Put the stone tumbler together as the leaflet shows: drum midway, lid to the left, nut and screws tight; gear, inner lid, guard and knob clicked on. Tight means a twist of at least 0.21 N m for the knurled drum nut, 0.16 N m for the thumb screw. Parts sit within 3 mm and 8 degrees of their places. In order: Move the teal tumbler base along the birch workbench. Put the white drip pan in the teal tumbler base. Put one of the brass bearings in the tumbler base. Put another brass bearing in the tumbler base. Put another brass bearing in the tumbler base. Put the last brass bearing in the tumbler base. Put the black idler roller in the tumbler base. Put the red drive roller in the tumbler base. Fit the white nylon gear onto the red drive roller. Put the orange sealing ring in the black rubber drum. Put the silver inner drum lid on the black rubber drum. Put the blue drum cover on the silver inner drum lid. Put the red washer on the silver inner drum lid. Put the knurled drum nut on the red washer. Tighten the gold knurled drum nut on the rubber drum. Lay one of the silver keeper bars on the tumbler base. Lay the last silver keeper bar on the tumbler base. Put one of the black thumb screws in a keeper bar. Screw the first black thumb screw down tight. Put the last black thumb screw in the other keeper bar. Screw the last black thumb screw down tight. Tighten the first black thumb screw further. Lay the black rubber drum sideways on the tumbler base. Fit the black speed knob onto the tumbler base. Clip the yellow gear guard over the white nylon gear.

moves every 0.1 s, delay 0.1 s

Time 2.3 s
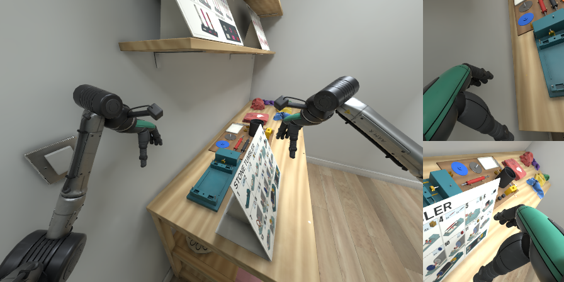C531 R562568353500600500506500600096t515488623i521606624m504606625r487607622l472604602e607558268 L450568345500600500492500400096t515512623i521394624m504394625r487393622l472396602e417586279 E504526

hold
E491503
E470510
E438522
E403534
E373544
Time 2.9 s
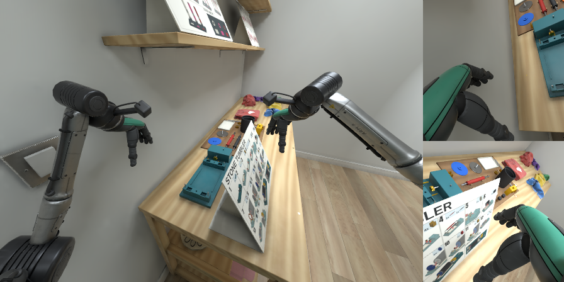C534 R545566361500600500493500600096t515488623i521606624m504606625r487607622l472604602e600557283 L434567338500600500506500400096t515512623i521394624m504394625r487393622l472396602e411585268 E496528

E354550
E346553
E351551
E369545
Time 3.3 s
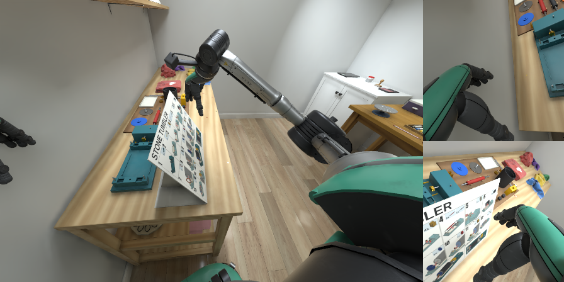C545 R463563366500600500439500579096t515488623i521606624m504606625r487607622l472604602e552553331 L384563285500600500560500420096t515512623i521394624m504394625r487393622l472396602e402581214 E463540

E398535
E435523
hold
hold
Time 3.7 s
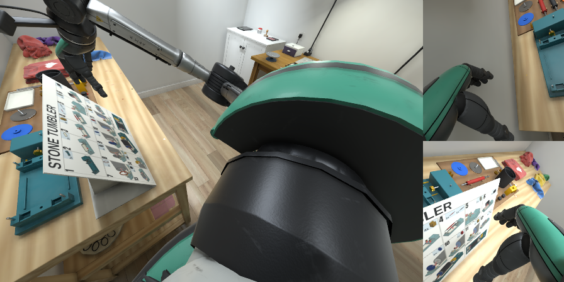C551 R410560341500600500412500547096t515488623i521606624m504606625r487607622l472604602e505551346 L370561235500600500587500451096t515512623i521394624m504394625r487393622l472396602e416579178 E439548

hold
hold
hold
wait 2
E512497
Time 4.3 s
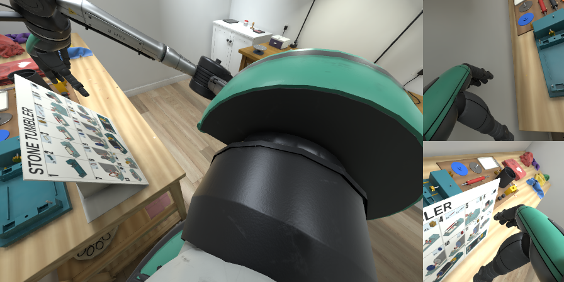C551 R407560338500600500411500545096t515488623i521606624m504606625r487607622l472604602e502551346 L370561232500600500589500454096t515512623i521394624m504394625r487393622l472396602e418578176 E437549

E537491
E571483
E605476
E632470
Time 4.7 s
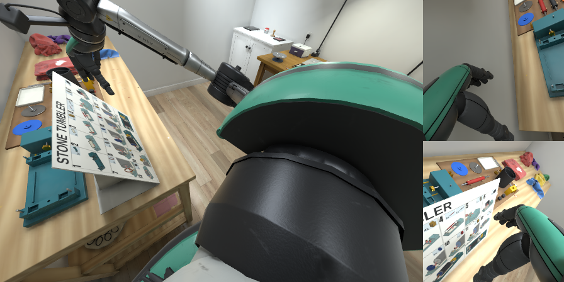C549 R433561355500600500423500563096t515488623i521606624m504606625r487607622l472604602e528551342 L374562259500600500576500436096t515512623i521394624m504394625r487393622l472396602e408579194 E450546

E648467
E650466
E638469
E614474
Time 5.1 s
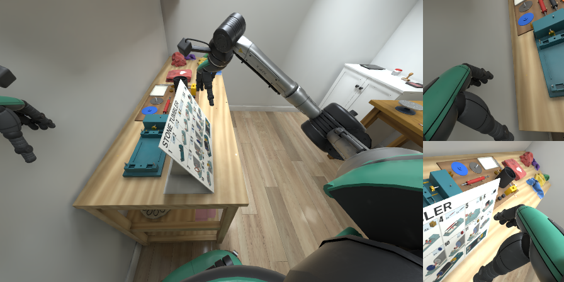C544 R516563369500600500472500596096t515488623i521606624m504606625r487607622l472604602e586554304 L413564323501600500526500404096t515512623i521394624m504394625r487393622l472396602e404581250 E484538

E579482
hold
hold
hold
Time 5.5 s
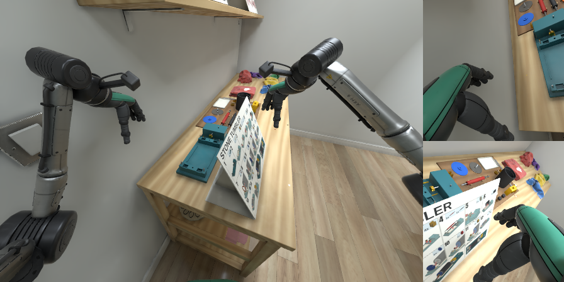C540 R553564359500600500499500600096t515488623i521606624m504606625r487607622l472604602e603555278 L441565342500600500500500400096t515512623i521394624m504394625r487393622l472396602e413582274 E500534

hold
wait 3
B499499501
B496495504
B491490508
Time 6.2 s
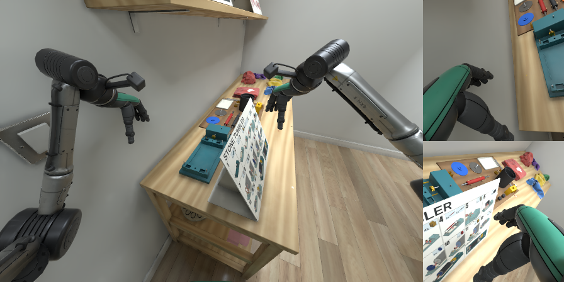C540 R554564359500600500499500600096t515488623i521606624m504606625r487607622l472604602e604555277 L442565343501600500499500400096t515512623i521394624m504394625r487393622l472396602e414582274 E500534

B485484513
B480479518
L502498497 B476473522
B472469525
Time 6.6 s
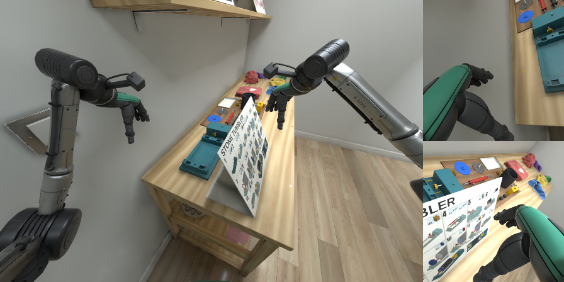C540 R554564359500600500499500600096t515488623i521606624m504606625r487607622l472604602e604555277 L442565342501600500499500400096t515512623i521394624m504394625r487393622l472396602e414582274 E500534

B469465528
B466463531
B464460533
B463458534
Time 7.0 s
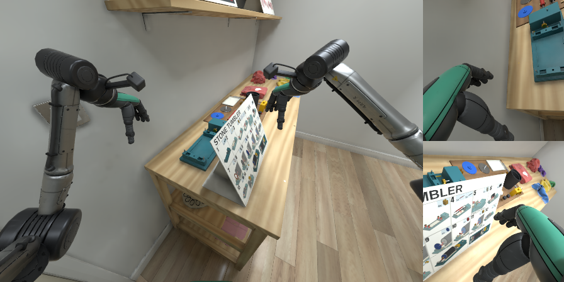C540 R554564359500600500499500600096t515488623i521606624m504606625r487607622l472604602e604555277 L442565342501600500499500400096t515512623i521394624m504394625r487393622l472396602e414582274 E500534

B462456535
B462457535
R501500500 B462458535
B464460533
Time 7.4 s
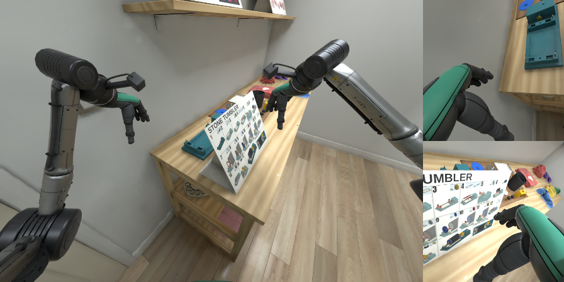C540 R553564359500600500499500600096t515488623i521606624m504606625r487607622l472604602e605555277 L442565343500600500499500400096t515512623i521394624m504394625r487393622l472396602e415582272 E500534

B466462531
B469465528
B472469526
B476473522
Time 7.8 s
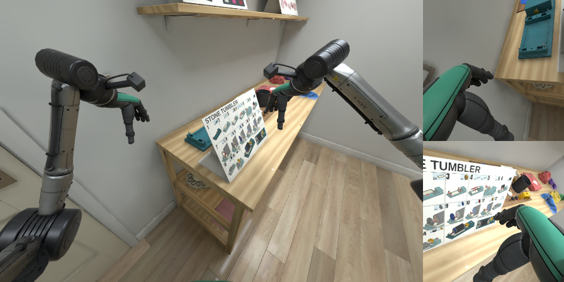C540 R553564359500600500499500600096t515488623i521606624m504606625r487607622l472604602e605555277 L442565343500600500499500400096t515512623i521394624m504394625r487393622l472396602e414583273 E500534

B481478518
B485484513
B490490509
hold
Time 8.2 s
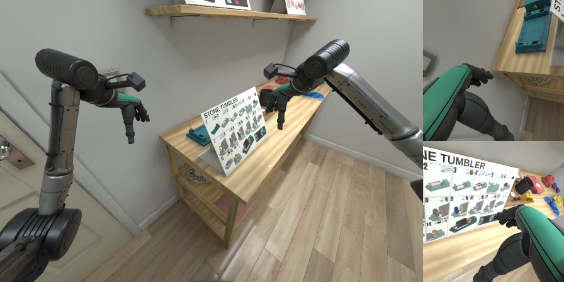C540 R553564359500600500499500600096t515488623i521606624m504606625r487607622l472604602e603555277 L442565343500600500499500400096t515512623i521394624m504394625r487393622l472396602e413583275 E500534

B499497502
B500495503
B499489506
B499485508
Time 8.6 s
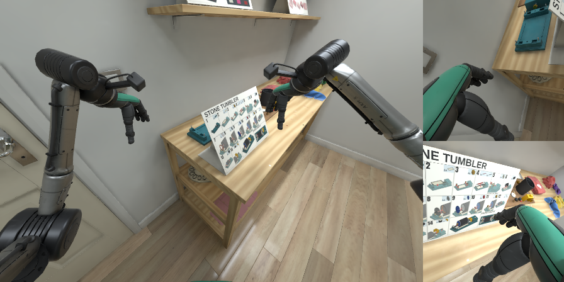C540 R554564359500600500499500600096t515488623i521606624m504606625r487607622l472604602e605555277 L442565342501600500499500400096t515512623i521394624m504394625r487393622l472396602e415582274 E500534

B498480510
B498476513
B498471516
B498467518
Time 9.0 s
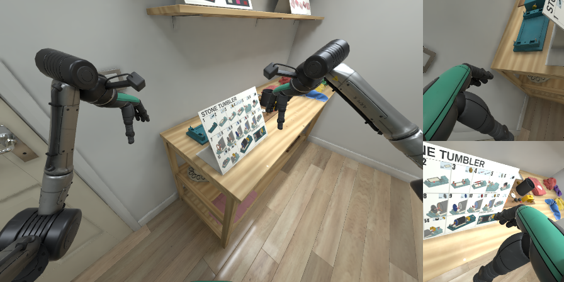C540 R554564359500600500499500600096t515488623i521606624m504606625r487607622l472604602e605555278 L442565343501600500499500400096t515512623i521394624m504394625r487393622l472396602e415582274 E500534

B497463520
B497459523
B497455525
B496452526
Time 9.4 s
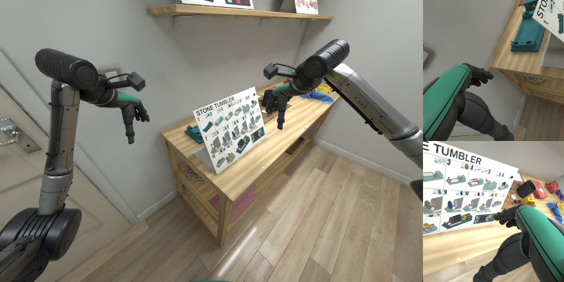C540 R554564359500600500499500600096t515488623i521606624m504606625r487607622l472604602e604555277 L442565343501600500499500400096t515512623i521394624m504394625r487393622l472396602e414582275 E500534

B496449528
B496446530
B497443531
B496441532
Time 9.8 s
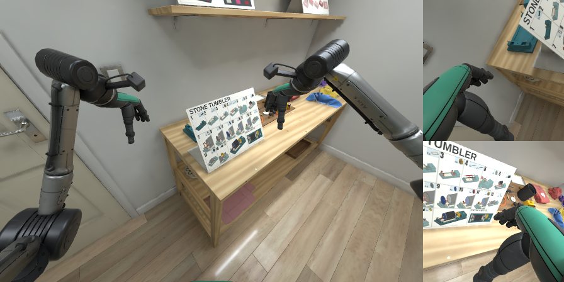C540 R554564359500600500499500600096t515488623i521606624m504606625r487607622l472604602e604555277 L442565343501600500499500400096t515512623i521394624m504394625r487393622l472396602e414582275 E500534

B496438534
B496437535
B496436535
B496435536
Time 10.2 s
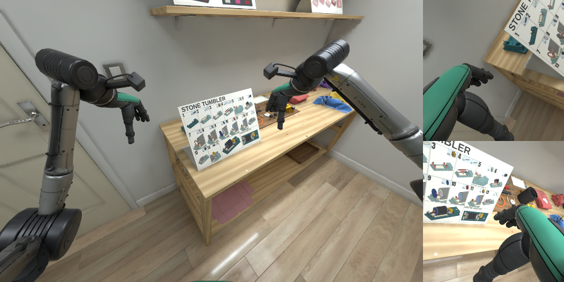C540 R554564359500600500499500600096t515488623i521606624m504606625r487607622l472604602e604555277 L442565343501600500499500400096t515512623i521394624m504394625r487393622l472396602e414582275 E500534

B496434536
B496434536
B496434536
B496434536
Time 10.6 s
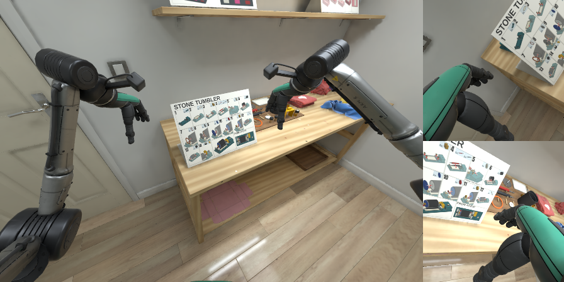C540 R554564359500600500499500600096t515488623i521606624m504606625r487607622l472604602e604555277 L442565343501600500499500400096t515512623i521394624m504394625r487393622l472396602e414582275 E500534

B496435536
B496437535
B496438534
B496440533
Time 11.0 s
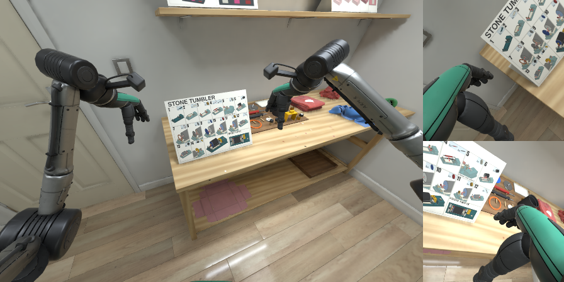C540 R553564359500600500499500600096t515488623i521606624m504606625r487607622l472604602e606555278 L442565343500600500499500400096t515512623i521394624m504394625r487393622l472396602e416582273 E500534

B496441532
B496444531
B496447529
B497450528
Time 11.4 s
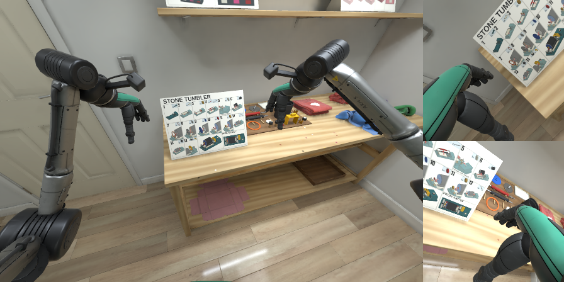C540 R553564359500600500499500600096t515488623i521606624m504606625r487607622l472604602e605555278 L442565343500600500499500400096t515512623i521394624m504394625r487393622l472396602e415582274 E500534

B497453526
B497457524
B497461521
B497464519
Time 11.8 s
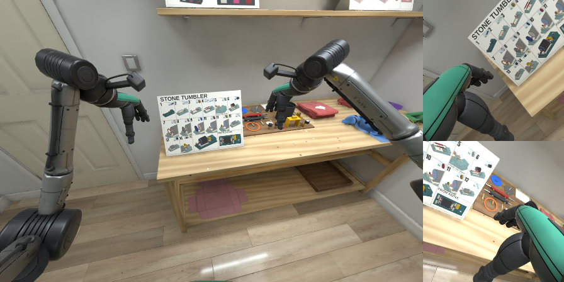C540 R553564359500600500499500600096t515488623i521606624m504606625r487607622l472604602e603555277 L442565343500600500499500400096t515512623i521394624m504394625r487393622l472396602e413582275 E500534

B497468517
B498473515
B498478513
B499482510
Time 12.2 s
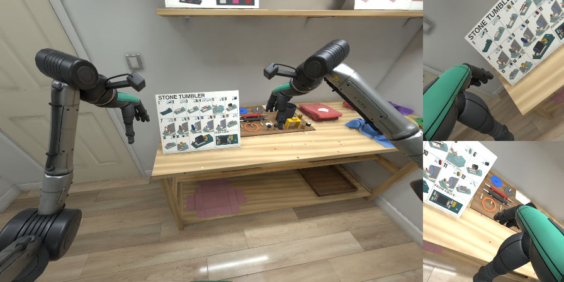C540 R553564359500600500499500600096t515488623i521606624m504606625r487607622l472604602e604555278 L442565343500600500499500400096t515512623i521394624m504394625r487393622l472396602e414582274 E500534

B499486507
B499491505
hold
hold
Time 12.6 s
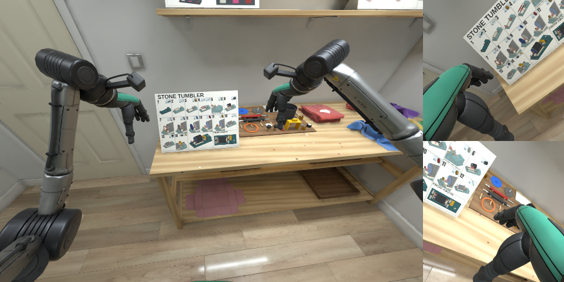C540 R553564359500600500499500600096t515488623i521606624m504606625r487607622l472604602e603555277 L442565343500600500499500400096t515512623i521394624m504394625r487393622l472396602e413582274 E500534

hold
hold
hold
hold
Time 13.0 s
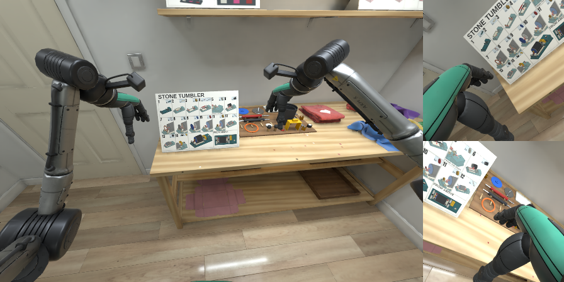C540 R554564359500600500499500600096t515488623i521606624m504606625r487607622l472604602e604555277 L442565343501600500499500400096t515512623i521394624m504394625r487393622l472396602e414582275 E500534

hold
hold
hold
R499500500
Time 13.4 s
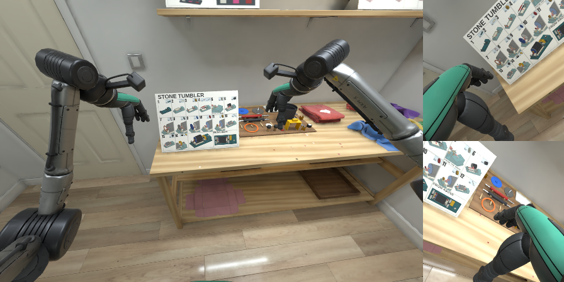C540 R554564359500600500499500600096t515488623i521606624m504606625r487607622l472604602e604555277 L442565343501600500499500400096t515512623i521394624m504394625r487393622l472396602e414582275 E500534

R497501499500499501500
R493502498499497503500
R489504497499495505500e503500497
R485505496499493507500e504500496
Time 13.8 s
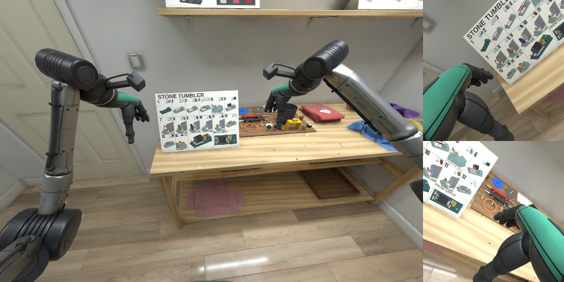C540 R552565358498600499498501600096t515488623i521606624m504606625r487607622l472604602e604555277 L442565343500600500499500400096t515512623i521394624m504394625r487393622l472396602e414582275 E500534

R481505494499492509500e505500495
R477506492498491512500e504501495
R474506491498490514500e505502494
R471505489497489516500e506502493
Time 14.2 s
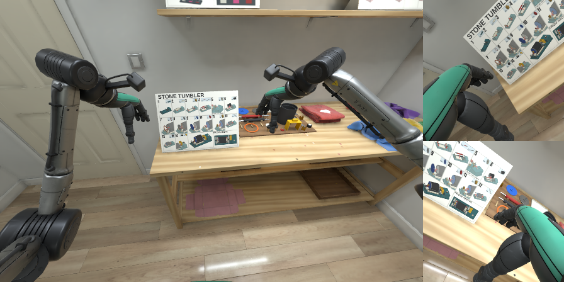C540 R543567356484599496485502599096t515488623i521606624m504606625r487607622l472604602e606555275 L442565343501600500499500400096t515512623i521394624m504394625r487393622l472396602e414582275 E500534

R468502486497489519500e506502493
R467498484496489522500e507502492
R466495482496490524500e507502491
R466491481495492527500e508502490
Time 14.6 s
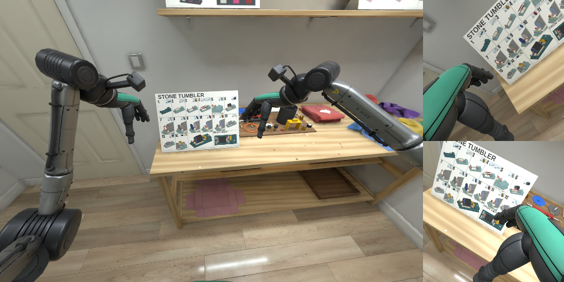C540 R531567350463592489471500596096t515488623i521606624m504606625r487607622l472604602e608556273 L442565343501600500499500400096t515512623i521394624m504394625r487393622l472396602e414582275 E500534

R468485481494494529500e508501489
R472481482492496532500e509501488
R477476485491499533500e509501488
R483473491490502535500e509501487
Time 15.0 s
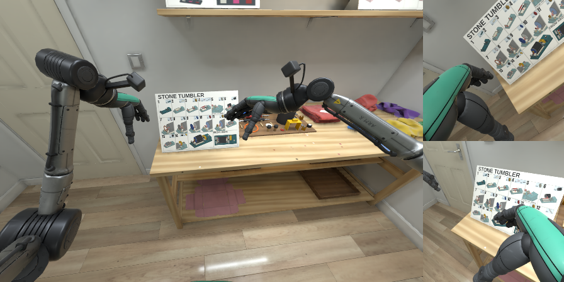C540 R516561343432570477463495593096t515488623i521606624m504606625r487607622l472604602e611556269 L442565343501600500499500400096t515512623i521394624m504394625r487393622l472396602e414582275 E500534

R490470497488506536500e509501487
R499470505486510536500e509500486
R509474512483514535500e509500486
R519479521481519534500e509499485
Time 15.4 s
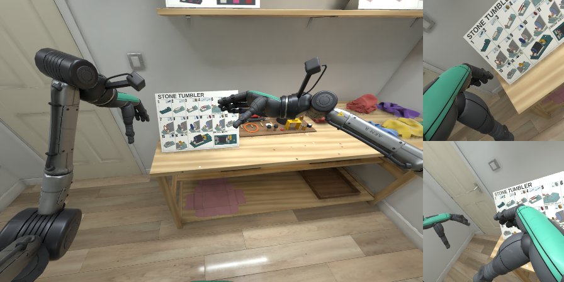C540 R511546341405520477476495597096t515488623i521606624m504606625r487607622l472604602e615556262 L442565342501600500499500400096t515512623i521394624m504394625r487393622l472396602e414582275 E500534

R526492526478522532500e508500485
R530509528474525529500e508500485
R534532527469528525500e508500484
R539550524464531522500e507500484
